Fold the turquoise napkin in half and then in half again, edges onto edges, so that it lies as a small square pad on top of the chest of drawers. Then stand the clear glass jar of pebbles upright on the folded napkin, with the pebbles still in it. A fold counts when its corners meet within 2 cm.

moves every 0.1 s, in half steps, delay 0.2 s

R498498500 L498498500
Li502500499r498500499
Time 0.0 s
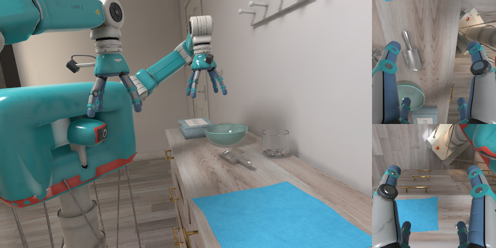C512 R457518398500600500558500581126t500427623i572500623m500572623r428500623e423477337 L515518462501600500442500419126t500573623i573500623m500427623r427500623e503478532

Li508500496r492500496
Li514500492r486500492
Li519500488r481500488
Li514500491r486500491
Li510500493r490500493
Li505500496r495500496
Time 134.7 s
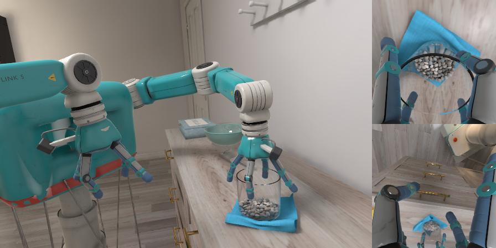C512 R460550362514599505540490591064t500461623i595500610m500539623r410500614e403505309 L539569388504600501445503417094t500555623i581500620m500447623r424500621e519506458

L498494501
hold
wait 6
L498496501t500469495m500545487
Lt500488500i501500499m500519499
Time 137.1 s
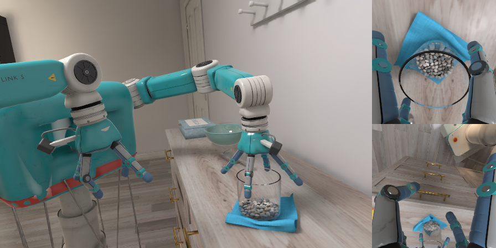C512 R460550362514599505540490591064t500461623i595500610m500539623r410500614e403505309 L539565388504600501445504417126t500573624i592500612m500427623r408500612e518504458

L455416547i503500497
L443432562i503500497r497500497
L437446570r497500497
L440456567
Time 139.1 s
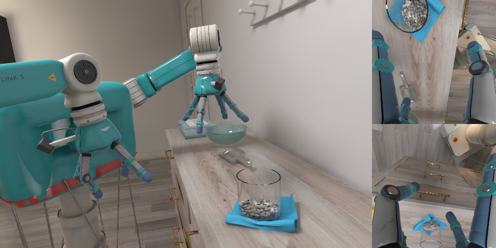C512 R460550362514599505540490591064t500461623i595500610m500539623r410500614e403505309 L516534413504600502445504417126t500573624i592500612m500427623r408500612e519483485

done
